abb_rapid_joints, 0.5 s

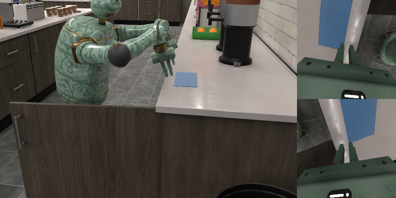R joints 118 47 -84 118 121 -112 15, 543 -183 929, 33 1 -94, 94 4 33, 14. L joints 112 25 -79 111 111 -100 24, 538 10 930, 33 -28 -90, -94 -1 -34, 14. Torso joints 157. Camera 659 -1584 1366, -14 91 -38, 99 16 1
T_ROB_R: MoveAbsJ [118.2,46.5,-83.8,117.9,121.0,-112.1,15.3], vmax, fine, tool0;
T_ROB_R: g_MoveTo 14.1;
T_ROB_L: MoveAbsJ [112.5,25.1,-78.8,110.6,110.7,-99.6,24.2], vmax, fine, tool0;
T_ROB_L: g_MoveTo 14.3;
Set_torso [156.5];

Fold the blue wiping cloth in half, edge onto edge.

T_ROB_R: MoveAbsJ [118.4,46.1,-85.9,116.3,120.3,-110.2,13.5], vmax, fine, tool0;
T_ROB_L: MoveAbsJ [113.3,25.3,-81.4,109.4,110.4,-96.2,22.0], vmax, fine, tool0;
Set_torso [177.4];
